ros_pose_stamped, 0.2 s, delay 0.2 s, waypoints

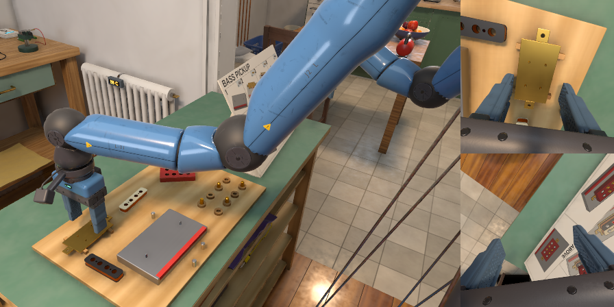R 553 -4 188, 0 0 -100, 0 100 0, 94. L 307 667 56, 0 1 -100, 71 70 1, 63. Base. Camera -307 569 598, 79 -28 -54, -31 -95 5
right_pose: {position: {x: 0.5528, y: -0.0036, z: 0.1877}, orientation: {x: 0.000, y: -1.000, z: 0.000, w: 0.000}}
right_gripper: {position: 0.0940}
left_pose: {position: {x: 0.3067, y: 0.6673, z: 0.0564}, orientation: {x: 0.387, y: 0.922, z: 0.003, w: 0.000}}
left_gripper: {position: 0.0630}
base: {forward: 0.0000, left: 0.0000, turn_left: 0.000}

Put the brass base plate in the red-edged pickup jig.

right_pose: {position: {x: 0.5527, y: -0.0038, z: 0.1883}, orientation: {x: 0.000, y: -1.000, z: 0.000, w: 0.000}}
left_pose: {position: {x: 0.3036, y: 0.6641, z: 0.0324}, orientation: {x: 0.383, y: 0.924, z: 0.002, w: 0.000}}
base: {forward: 0.0003, left: 0.0004, turn_left: -0.001}
